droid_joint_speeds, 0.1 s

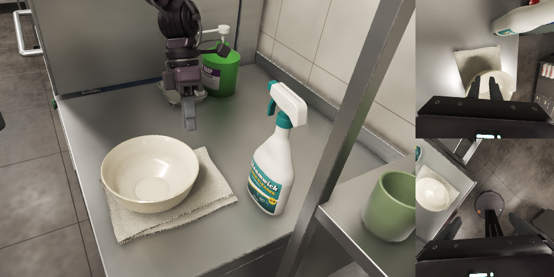R joints 152 7 -104 113 -54 53 -154, 304 56 359, 0 0 -100, 0 -100 0, 110. L joints 20 112 -45 109 -42 27 -42, 385 462 139, 24 -32 -92, 47 -79 40, 20. Torso joints 814. Camera 566 -62 547, -20 75 -63, 95 30 6

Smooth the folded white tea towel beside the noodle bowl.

[0.00, 0.00, 0.01, 0.00, 0.00, 0.00, 0.01, 0.00, -0.44, -0.92, 0.84, -0.69, -0.46, -0.24, -0.48, 1.00, 0.000]
